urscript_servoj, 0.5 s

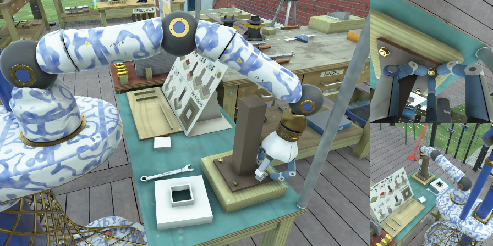R joints 7 76 -33 52 33 72 60, 589 -205 813, -20 7 -98, -10 -99 -5, 22, tips 0 -18 132, 18 10 132, -15 9 133. Torso joints 580. Base. Camera 224 -611 1349, 25 78 -57, 95 -31 -2
servoj([0.1280, 1.3253, -0.5765, 0.9070, 0.5833, 1.2597, 1.0532])
rq_move(216)
set_thumb([0.000, -0.018, 0.132])
set_index([0.018, 0.010, 0.132])
set_middle([-0.015, 0.009, 0.133])
set_torso([0.580])
set_base([0.000, 0.000, 0.0000])

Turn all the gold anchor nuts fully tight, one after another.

servoj([0.1258, 1.3075, -0.5793, 0.9147, 0.5785, 1.2704, 1.0522])
rq_move(219)
set_thumb([0.000, -0.017, 0.132])
set_index([0.016, 0.009, 0.132])
set_middle([-0.016, 0.009, 0.133])
set_base([0.000, 0.000, 0.0001])
